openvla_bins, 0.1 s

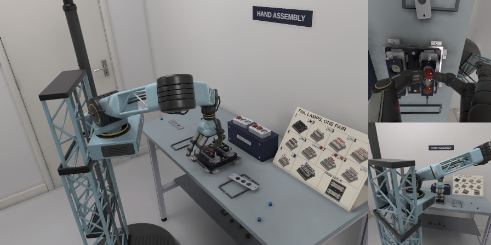R 132 135 1553, 8 89 44, -86 28 -42, 18, tips 0 -23 158, 30 111 167, 0 18 160, -30 111 167. Base. Camera 936, -10 -88 -46

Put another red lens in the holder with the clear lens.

128 129 129 128 128 128 5 128 128 128 128 128 128 128 128 128 128 128 128 128 128 128
